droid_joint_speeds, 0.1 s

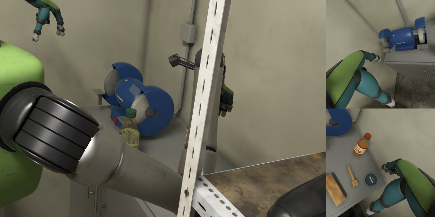R joints 50 18 -20 99 29 -103 15, 619 -178 283, 0 0 -100, 98 19 0, 96, tips 15 -12 123, 21 106 124, 4 106 125, -13 107 122, -28 104 102. L joints 73 68 -40 112 68 -99 43, 508 376 406, 0 0 -100, -98 -19 0, 96, tips 15 12 123, 24 -104 125, 6 -106 125, -10 -40 68, -22 -39 60. Camera -344 -695 762, 75 53 -40, 61 -79 11

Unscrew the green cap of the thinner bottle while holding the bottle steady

[-0.01, -0.19, -0.01, 0.07, -0.15, 0.02, 0.30, 0.00, 0.000, 0.000, 0.000, 0.000, 0.000, 0.000, 0.000, 0.000, 0.000, 0.000, 0.000, 0.000, 0.000, 0.000, 0.000, -0.05, -0.12, -0.03, -0.01, 0.02, 0.14, -0.17, 0.17, 0.000, -0.031, 0.002, -0.001, 0.031, 0.000, 0.000, 0.036, 0.000, 0.000, 0.000, 0.000, 0.000, 0.000, 0.000]
